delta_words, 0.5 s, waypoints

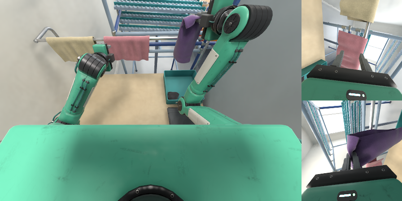R 197 200 481, -19 32 93, 7 95 -31, 8. L -217 356 474, -2 41 91, 0 -91 41, 50. Base. Head 0 62. Camera 830, 0 88 47, 100 0 0

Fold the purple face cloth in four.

R right 27 up 61 away 21 tipaway 3 cw 6 tipleft 1 close 2 L right 0 B500500500 E500500
